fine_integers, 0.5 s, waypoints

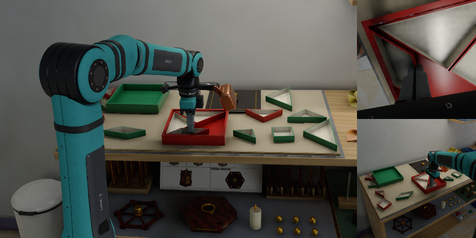R 648 -3 849, 0 0 -100, 96 29 0, 2. Camera -607 -612 1556, 80 42 -43, 43 -90 -6
64795,-271,84870,18718,25231,50,182

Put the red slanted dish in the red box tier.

64811,-101,84363,18718,25235,46,31
